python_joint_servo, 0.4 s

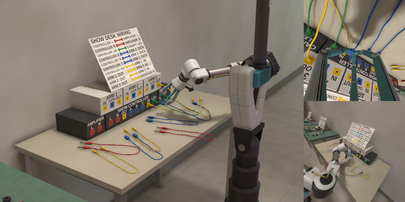R joints 57 65 -73 122 40 -62 -33, 641 -283 77, 59 7 -80, -12 99 1, 7, tips 0 -21 198, 1 2 198, -6 2 200. Torso joints 353. Base. Camera -625 1613 940, 54 -76 -35, -81 -58 1
arm.servo_j([1.001, 1.142, -1.265, 2.123, 0.706, -1.086, -0.578])
arm.gripper.move(0.007)
arm.move_thumb(0.000, -0.021, 0.198)
arm.move_index(0.001, 0.002, 0.198)
arm.move_middle(-0.006, 0.002, 0.200)
torso.move(0.353)
base.move(0.000, 0.000, 0.000)

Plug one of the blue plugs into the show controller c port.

arm.servo_j([0.985, 0.957, -1.302, 1.988, 0.588, -1.124, -0.494])
arm.gripper.move(0.025)
arm.move_thumb(0.000, -0.003, 0.193)
arm.move_index(-0.024, -0.014, 0.185)
arm.move_middle(0.023, -0.013, 0.185)
